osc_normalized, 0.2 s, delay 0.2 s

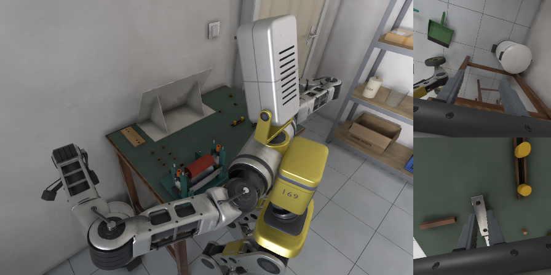R 219 -466 59, -1 -1 -100, 95 -32 0, 17. L 481 371 141, 1 0 -100, 95 -30 1, 60. Base. Camera -56 574 805, 37 -66 -65, -86 -50 2

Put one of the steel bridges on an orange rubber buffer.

[0.076, 0.190, 0.217, 0.008, 0.002, -0.189, 1.00, 0.000, 0.000, 0.000, 0.000, 0.000, 0.000, -0.10, 0.000, 0.000, 0.000]
